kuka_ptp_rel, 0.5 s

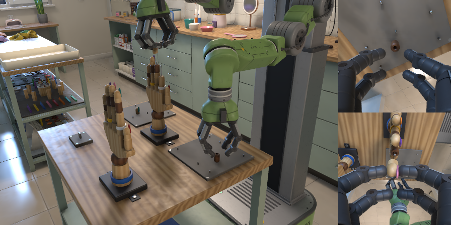R joints -22 23 73 19 132 145 -37, 562 42 1085, -2 17 -98, -100 -10 0, 12, tips 19 -16 131, 18 12 130, -18 10 129, -18 -10 129. L joints 9 -3 54 45 40 -119 2, 528 271 842, 0 0 -100, -87 49 0, 26, tips 18 21 147, 18 -21 147, -18 -21 146, -18 21 146. Torso joints 756. Base. Camera 1010 800 1269, -48 -78 -40, -84 54 -5

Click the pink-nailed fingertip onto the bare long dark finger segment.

R: GRIP(0.0)
R: SET_thumb({thumb_x 0.1, thumb_y 11.5, thumb_z -6.8})
R: SET_index({index_x 0.0, index_y -16.3, index_z -11.1})
R: SET_middle({middle_x 0.0, middle_y -15.7, middle_z -9.4})
R: SET_ring({ring_x 0.0, ring_y 15.7, ring_z -9.4})
L: GRIP(26.3)
